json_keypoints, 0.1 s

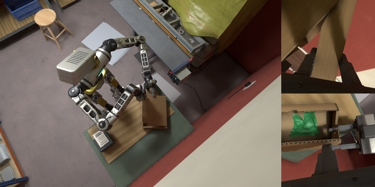R 460 21 1044, 33 27 -90, -63 78 1, 0. L 498 71 959, 60 -79 -11, 48 25 84, 44. Base. Camera 616 -339 2233, -15 29 -95, 88 47 0
{"right": {"points": [420.8, -12.0, 1153.0, 466.3, 13.0, 1044.4, 453.7, 28.6, 1044.5]}, "left": {"points": [426.0, 166.1, 972.2, 513.5, 79.1, 986.5, 482.9, 63.2, 932.1]}, "base": [0.0, 0.0, 0.000]}

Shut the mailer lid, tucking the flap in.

{"right": {"points": [413.2, -14.1, 1144.6, 460.8, 9.9, 1036.5, 445.7, 28.6, 1036.6]}, "left": {"points": [425.5, 165.7, 972.4, 511.9, 78.1, 984.5, 483.8, 63.7, 933.9]}}
